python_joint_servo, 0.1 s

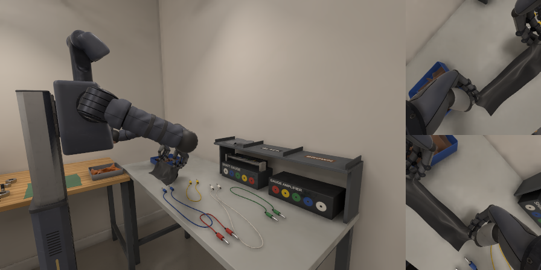R joints 62 18 -78 93 58 -85 62, 464 13 84, -48 -1 -88, 86 19 -47, 0, tips 17 42 123, 21 56 125, 4 55 125, -12 50 122, -28 51 109. L joints 34 42 -40 106 53 -93 33, 462 216 83, -47 -1 -88, -87 17 46, 0, tips 15 -43 122, 21 -55 126, 4 -53 124, -13 -49 121, -27 -51 110. Torso joints 781. Base. Camera -33 -955 432, 58 80 -15, 81 -59 -2
right.servo_j([1.077, 0.312, -1.366, 1.624, 1.006, -1.490, 1.085])
right.gripper.move(0.000)
right.move_thumb(0.017, 0.042, 0.123)
right.move_index(0.021, 0.056, 0.125)
right.move_middle(0.004, 0.055, 0.125)
right.move_ring(-0.012, 0.050, 0.122)
right.move_little(-0.028, 0.051, 0.109)
left.servo_j([0.595, 0.733, -0.696, 1.842, 0.920, -1.628, 0.576])
left.gripper.move(0.000)
left.move_thumb(0.015, -0.043, 0.122)
left.move_index(0.021, -0.055, 0.126)
left.move_middle(0.004, -0.053, 0.124)
left.move_ring(-0.013, -0.049, 0.121)
left.move_little(-0.027, -0.051, 0.110)
torso.move(0.781)
base.move(0.000, 0.000, 0.000)

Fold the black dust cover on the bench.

right.servo_j([1.068, 0.294, -1.370, 1.555, 0.997, -1.455, 1.045])
right.move_thumb(0.017, 0.057, 0.117)
right.move_index(0.020, 0.045, 0.121)
right.move_middle(0.005, 0.051, 0.123)
left.servo_j([0.608, 0.707, -0.710, 1.769, 0.902, -1.594, 0.538])
left.move_thumb(0.017, -0.056, 0.117)
left.move_index(0.020, -0.043, 0.121)
left.move_middle(0.004, -0.051, 0.123)
left.move_little(-0.028, -0.052, 0.110)
